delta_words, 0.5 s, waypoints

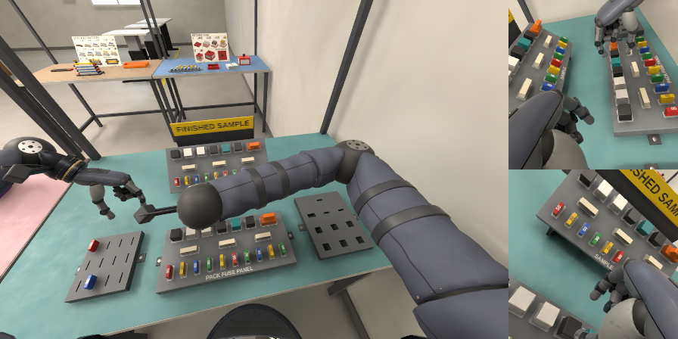R -118 427 252, 0 100 1, -18 -1 98, 25, tips 15 19 124, 15 75 125, 7 43 74, -10 40 65, -21 40 58. L -353 411 256, 20 91 -37, -87 0 -49, 42, tips 15 -8 124, 15 -86 125, 6 -44 74, -10 -40 66, -22 -39 59. Base. Head 0 45. Camera 551, 0 71 71, 100 0 0

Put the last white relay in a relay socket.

R right 84 up 29 away 20 ccw 1 open 1t500500500i500499500m500500500r500500501l500500501 L right 0 tipaway 0 close 1t500500500i500500500m500500500r500500500l500500500 B500500500 E499500
